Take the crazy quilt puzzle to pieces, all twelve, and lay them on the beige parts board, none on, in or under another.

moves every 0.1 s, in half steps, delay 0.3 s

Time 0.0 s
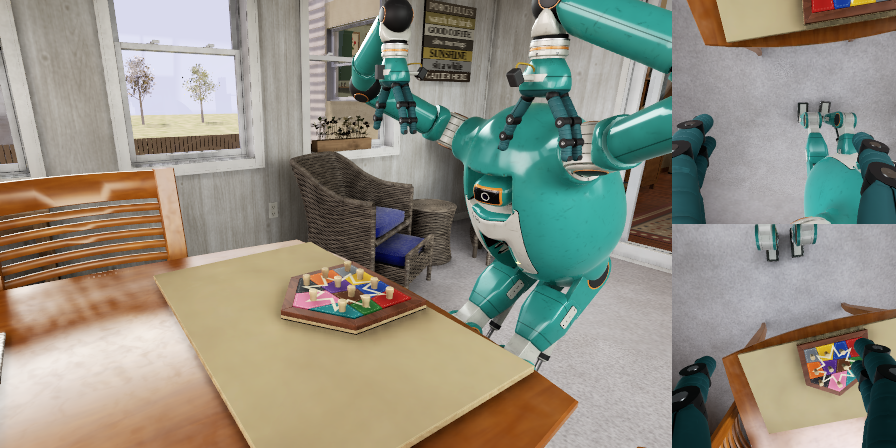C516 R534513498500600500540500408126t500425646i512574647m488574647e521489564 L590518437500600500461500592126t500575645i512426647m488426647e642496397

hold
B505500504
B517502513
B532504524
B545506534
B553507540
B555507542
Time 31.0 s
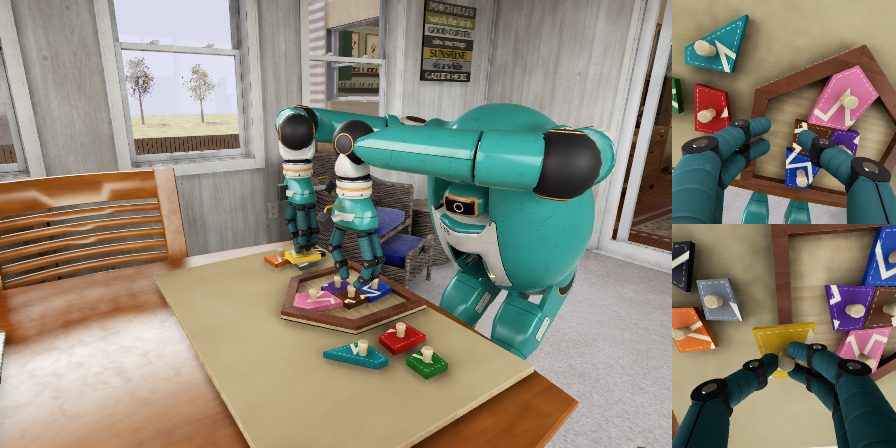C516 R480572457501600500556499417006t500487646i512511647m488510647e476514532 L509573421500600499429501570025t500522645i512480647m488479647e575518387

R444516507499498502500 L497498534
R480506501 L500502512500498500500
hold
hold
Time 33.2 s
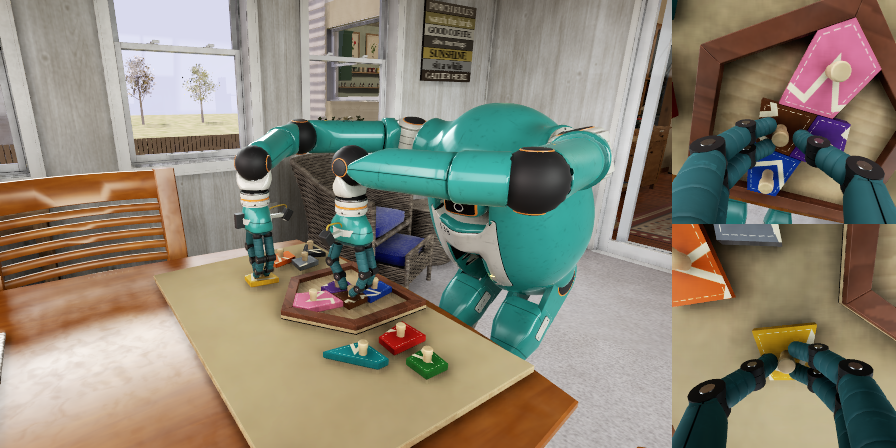C516 R459588460500600500556500417011t500484645i512513647m488512647e475523533 L508584434500600500424500565012t500516645i512486647m488486647e569525391

Ri500502500 Lt500499500i500501499m500501499
Lt500497498i500503498m500503498
R500488500
R500464500 L500498500t500495498i500505499m500504499
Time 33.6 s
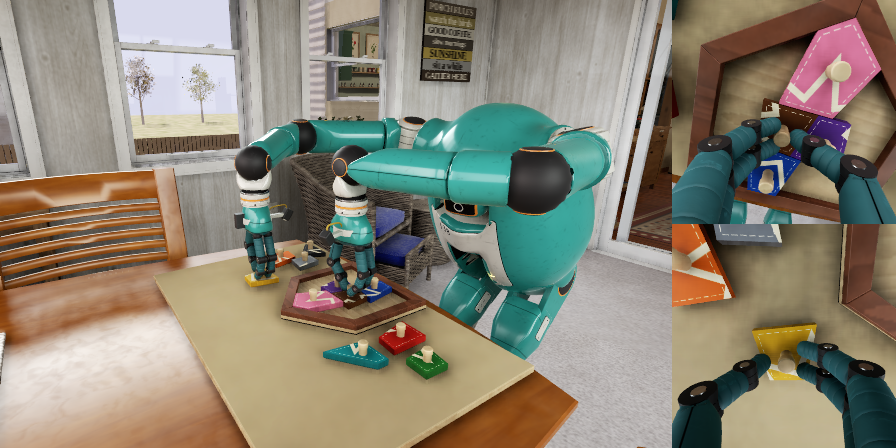C516 R459588460500600500556500417024t500479645i512521647m488520647e475523533 L508584434500600500424500565007t500513646i512489648m488489647e569525391

R512444496e502468501 L500484500i500504499
R531436489e504462498 L500464500
R548448481501498498500e506468490 L503448499
R561472475e506486483 L505434496
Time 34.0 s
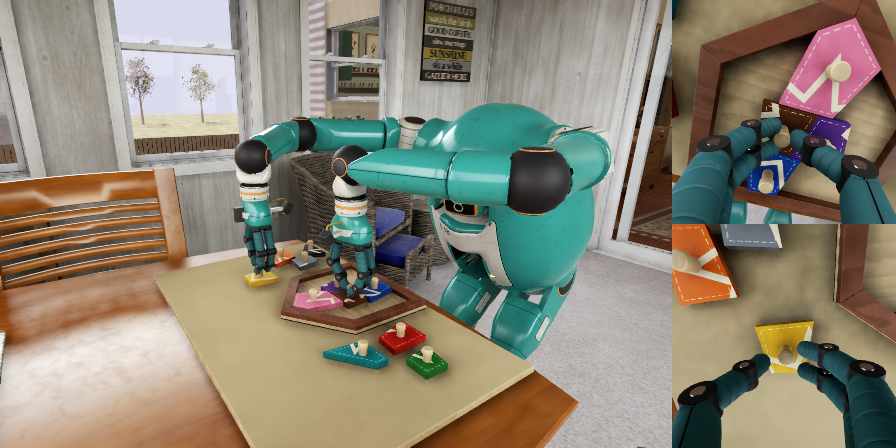C516 R459583460500600500556500417025t500478645i512521647m488520647e475521533 L508584434500600500424500565006t500513645i512490647m488489647e569525391

R570492472e507494478 L524444485
R570498472 L554474468
R572494470 L575496458
R573498471 L582506453501500498500
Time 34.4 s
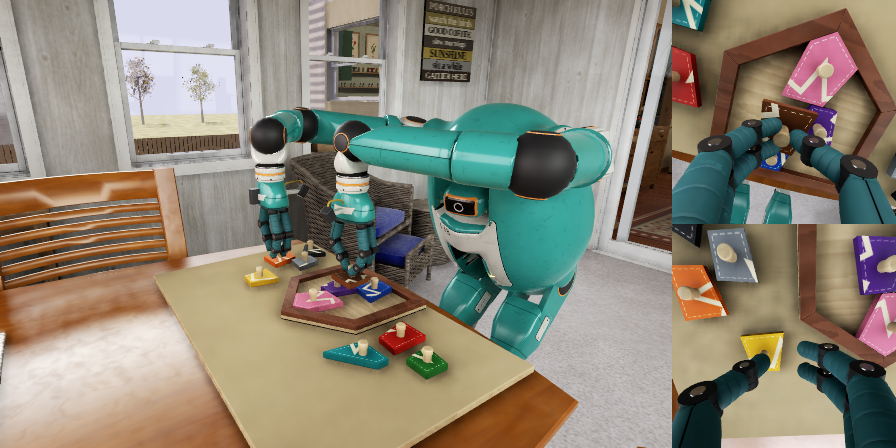C516 R470574455500600500557500418025t500478645i512521647m488520647e476515531 L509572433500600500424500565006t500513645i512490647m488489647e570519391

R570496472 L581508455
R569496470 L581512455
R570496472 L581520455
R570498472e518492461 L580528454
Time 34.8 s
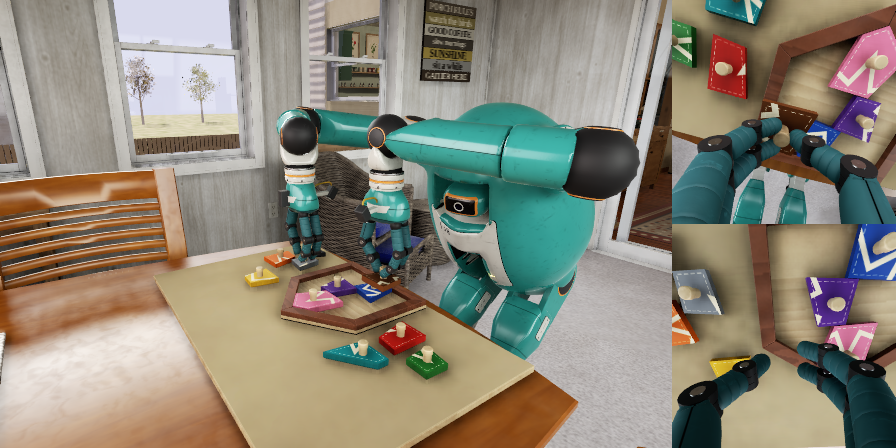C516 R486574449500600500556500417025t500478645i512521647m488520647e478514525 L525571424500600500424500565006t500513645i512490647m488489647e583517382

R555498478 L561524463
R525498490 L530512483
hold
L499500502
